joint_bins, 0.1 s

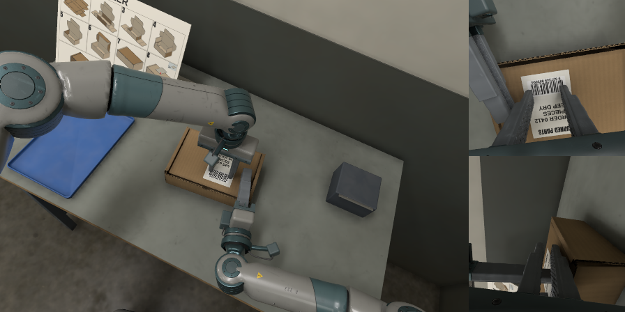R joints 59 50 -100 128 -31 -81 11, 638 -214 92, 99 4 -15, -14 -1 -99, 13. L joints 101 -10 -116 65 -68 70 61, 640 -147 86, 1 0 -100, 12 99 0, 44. Torso joints 668. Camera 266 -156 806, 51 -2 -86, 20 -97 14

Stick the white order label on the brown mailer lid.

128 128 128 128 128 128 128 28 129 129 128 132 127 127 131 88 128
